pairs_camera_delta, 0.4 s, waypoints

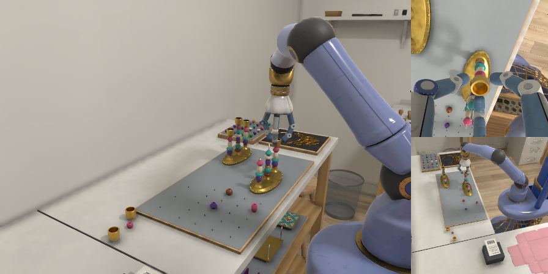R 236 5 1100, 0 94 33, 66 25 -71, 36, tips 0 -26 146, 23 13 147, -23 13 147. Base. Camera 1330, 0 -94 -33

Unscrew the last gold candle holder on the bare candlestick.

position x=+0 y=+6 z=+2 rotation rx=+0.1 ry=-0.1 rz=+0.0 grip=+1 thumb thumb_x=+0 thumb_y=+0 thumb_z=+0 index index_x=+0 index_y=+0 index_z=+0 middle middle_x=+1 middle_y=-1 middle_z=+0 | base forward=+0 left=+0 turn_left=+0.0
